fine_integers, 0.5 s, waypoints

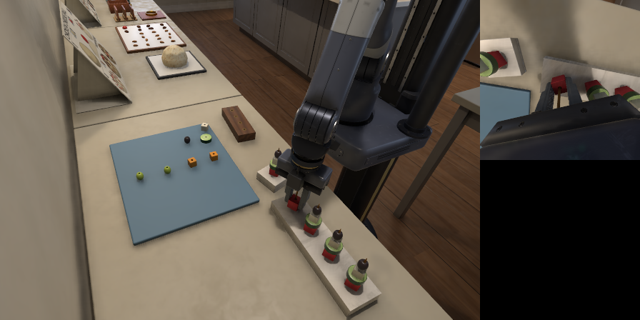R 370 203 55, 0 0 -100, -47 88 0, 26. Base. Camera 714 554 590, -35 -66 -66, -90 43 5
37040,20334,5525,-7646,30431,-11,2580,0,0,0

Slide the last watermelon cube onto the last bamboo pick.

37059,20299,5142,-7646,30429,-6,2202,6,24,8
